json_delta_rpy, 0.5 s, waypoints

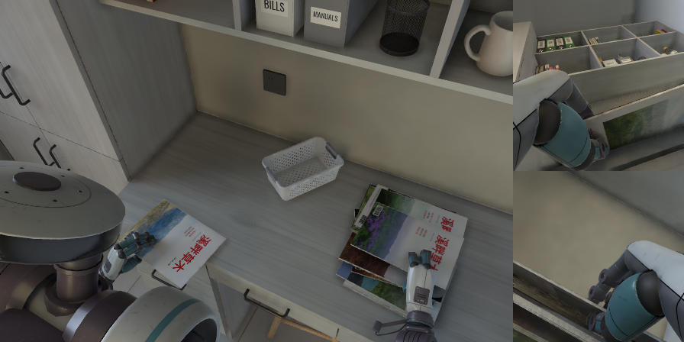R 703 -520 66, 88 15 -46, 45 8 89, 0, tips 23 45 152, 35 65 154, 7 65 153. L 427 233 8, 88 -47 -4, -4 2 -100, 0, tips 21 -47 153, 25 -65 154, 7 -66 153. Camera -11 -457 1141, 56 35 -75, 48 -88 -5

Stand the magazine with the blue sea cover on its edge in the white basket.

{"right": {"position": {"x": -0.2, "y": 0.5, "z": -1.4}, "rotation": {"roll": -0.5, "pitch": 1.1, "yaw": 0.3}, "thumb": {"thumb_x": 1.3, "thumb_y": 21.2, "thumb_z": -8.0}, "index": {"index_x": -6.0, "index_y": -18.6, "index_z": -8.8}, "middle": {"middle_x": 0.2, "middle_y": -6.8, "middle_z": -3.4}}, "left": {"position": {"x": 8.1, "y": -5.2, "z": 88.7}, "rotation": {"roll": 0.8, "pitch": -0.4, "yaw": -0.6}, "thumb": {"thumb_x": 3.7, "thumb_y": -24.4, "thumb_z": -9.5}, "index": {"index_x": 3.3, "index_y": 18.0, "index_z": -7.6}, "middle": {"middle_x": 0.2, "middle_y": 6.3, "middle_z": -3.0}}}
